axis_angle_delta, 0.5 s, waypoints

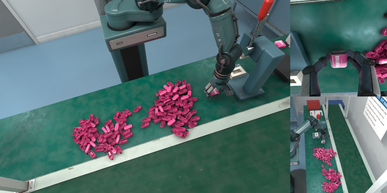R 439 310 789, 0 0 -100, -2 -100 0, 36, tips 0 -25 122, 10 25 123, -10 25 123. Camera 802 -45 1441, -57 6 -82, 27 95 -12

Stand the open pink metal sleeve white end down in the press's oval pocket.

position: 0.0 0.0 2.6; rotation: -0.51 0.85 -0.10 0.2; gripper: 2.1; thumb: 0.0 1.0 -0.3; index: 0.0 -0.8 -0.2; middle: 0.0 -0.8 -0.2
